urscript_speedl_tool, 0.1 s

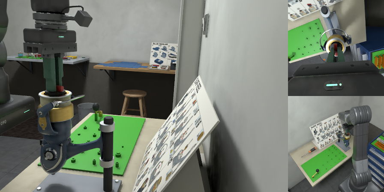R -196 120 531, 0 100 0, -36 0 -93, 9. Base. Camera 373, 1 25 97, 100 -5 0

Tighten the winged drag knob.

speedl(in_tool([0.000, 0.000, 0.000, 0.00, 0.00, 0.97]), a=5)
rq_move(240)
set_base([0.000, 0.000, 0.00])
